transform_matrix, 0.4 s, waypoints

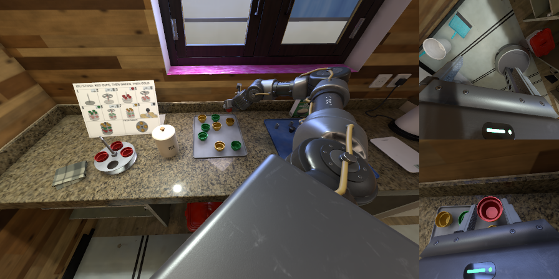R 569 -655 113, 67 -38 -64, -49 -87 0, 53. L 337 458 241, 0 0 -100, 0 -100 0, 110. Base. Head -43 47. Camera 108 -55 603, 50 -47 -73, -68 -73 0
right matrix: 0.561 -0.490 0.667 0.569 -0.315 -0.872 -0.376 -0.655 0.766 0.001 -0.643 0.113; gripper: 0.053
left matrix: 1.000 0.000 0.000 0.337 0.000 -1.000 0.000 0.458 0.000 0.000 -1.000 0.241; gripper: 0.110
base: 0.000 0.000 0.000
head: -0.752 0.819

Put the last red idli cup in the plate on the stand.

right matrix: 0.603 -0.388 0.697 0.598 -0.257 -0.922 -0.291 -0.535 0.755 -0.004 -0.655 0.188; gripper: 0.043
left matrix: 1.000 0.000 0.000 0.338 0.000 -1.000 0.000 0.459 0.000 0.000 -1.000 0.241
head: -0.750 0.820
